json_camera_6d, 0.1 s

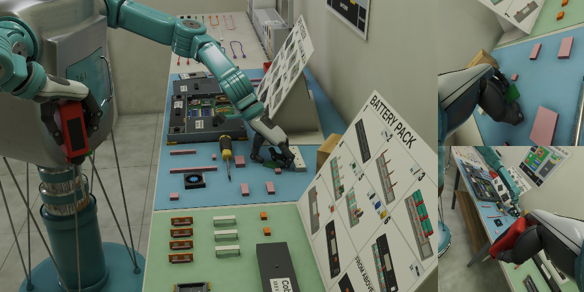R -268 -27 933, 6 81 58, 79 -40 48, 35, tips 16 13 124, 21 63 125, 5 64 125. L 135 53 1272, 5 89 45, -85 -20 49, 27, tips 16 -18 106, 16 -77 107, 6 -44 75. Base. Camera 624, -5 -89 -45
{"right": {"position": [-0.268, -0.027, 0.933], "rotation": [-0.616, -0.428, 0.662, 0.786, -0.395, 0.476], "gripper": 0.035, "thumb": [0.016, 0.013, 0.124], "index": [0.021, 0.063, 0.125], "middle": [0.005, 0.064, 0.125]}, "left": {"position": [0.135, 0.053, 1.272], "rotation": [-0.527, 0.406, -0.746, -0.848, -0.203, 0.489], "gripper": 0.027, "thumb": [0.016, -0.018, 0.106], "index": [0.016, -0.077, 0.107], "middle": [0.006, -0.044, 0.075]}, "base": [0.000, 0.000, 0.000]}

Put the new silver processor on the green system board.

{"right": {"position": [-0.268, -0.027, 0.932], "rotation": [-0.615, -0.428, 0.662, 0.786, -0.394, 0.476], "gripper": 0.021, "thumb": [0.020, 0.057, 0.110], "index": [0.019, 0.035, 0.112], "middle": [0.005, 0.048, 0.118]}, "left": {"position": [0.135, 0.055, 1.273], "rotation": [-0.525, 0.407, -0.747, -0.850, -0.202, 0.487], "gripper": 0.025, "thumb": [0.017, -0.020, 0.106], "index": [0.016, -0.073, 0.107], "middle": [0.006, -0.044, 0.075]}, "base": [0.000, 0.000, 0.000]}
